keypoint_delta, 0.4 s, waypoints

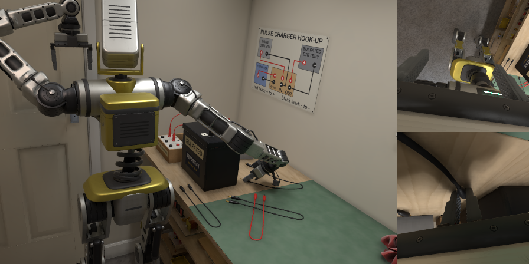R 284 738 1367, -56 73 39, -57 0 -82, 11. L -452 237 1224, 0 100 0, 89 0 45, 110. Base. Camera 754, 3 35 93, 100 -7 0

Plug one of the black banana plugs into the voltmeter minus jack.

R508423515504513478518514495 B500500500
